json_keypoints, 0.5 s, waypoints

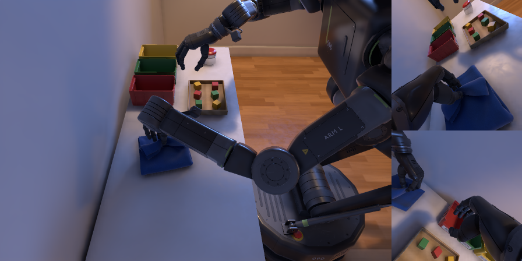R 504 -156 174, 25 4 -97, 96 15 25, 34, tips 15 22 124, 21 71 125, 4 71 125, -13 72 122, -28 74 109. L 587 68 48, -1 0 -100, -21 98 0, 5, tips 15 -37 125, 22 -57 126, 4 -57 126, -13 -49 121, -28 -51 109. Camera 489 680 689, 0 -71 -70, -100 0 1
{"right": {"points": [474.8, -160.8, 290.0, 478.5, -160.3, 167.1, 530.2, -152.3, 180.5], "thumb": [14.9, 22.4, 124.3], "index": [20.9, 71.5, 125.3], "middle": [3.9, 71.2, 125.0], "ring": [-12.6, 72.4, 122.0], "little": [-27.8, 73.7, 109.5]}, "left": {"points": [588.1, 67.7, 168.2, 584.8, 80.0, 48.2, 589.9, 55.8, 48.2], "thumb": [14.7, -37.2, 125.1], "index": [21.5, -57.3, 126.2], "middle": [4.2, -56.6, 126.2], "ring": [-12.9, -48.7, 121.2], "little": [-28.1, -50.8, 109.4]}}

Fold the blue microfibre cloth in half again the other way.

{"right": {"points": [475.0, -160.9, 289.8, 478.6, -160.5, 166.8, 530.5, -152.5, 180.3], "thumb": [15.0, 22.5, 124.3], "index": [20.9, 71.1, 125.2], "middle": [4.0, 71.2, 125.0], "ring": [-12.6, 72.5, 122.0], "little": [-27.7, 73.6, 109.5]}, "left": {"points": [589.9, 59.0, 159.3, 587.4, 69.0, 39.3, 591.5, 49.4, 39.3], "thumb": [16.7, -52.2, 120.1], "index": [20.5, -48.3, 123.3], "middle": [4.2, -51.7, 124.2], "ring": [-13.0, -50.7, 122.2], "little": [-28.1, -51.8, 109.4]}}
